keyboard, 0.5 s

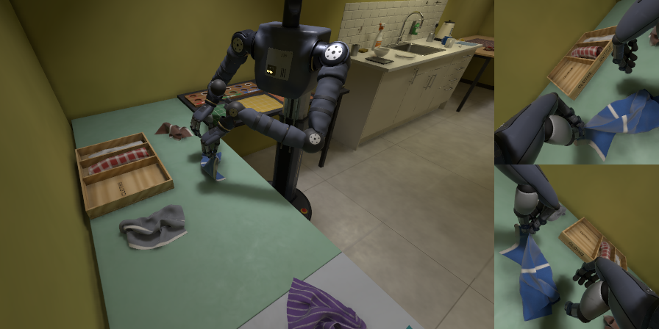R -195 596 1015, 0 100 0, -76 0 -65, 41, tips 15 19 125, 21 75 125, 4 74 125, -12 75 121, -28 77 109. L -142 599 849, 0 100 0, 98 0 20, 0, tips 14 -37 126, 20 -50 125, 4 -47 125, -13 -47 121, -28 -48 109. Base. Camera 732, 1 61 79, 100 -2 0

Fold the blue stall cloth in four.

R> a10 r6 w7 k4 e3 l1 z16 thumb 0 -7 0 index 0 8 0 middle 0 8 0 ring 0 9 -1 little 1 8 0 L> a5 r20 s2 k1 q1 j2
